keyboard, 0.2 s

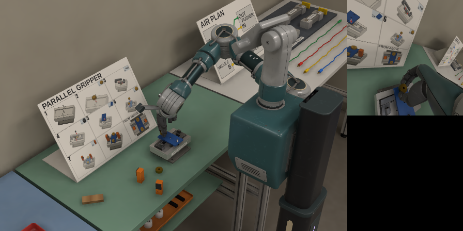R -42 1085 1407, 0 100 0, -14 0 99, 19, tips 14 28 125, 23 62 125, 6 63 125, -10 43 56, -22 42 51. Base. Camera 1162, 0 59 81, 100 0 0

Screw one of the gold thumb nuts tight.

> q3 z2 thumb 0 -4 1 index 0 3 0 middle 0 2 1
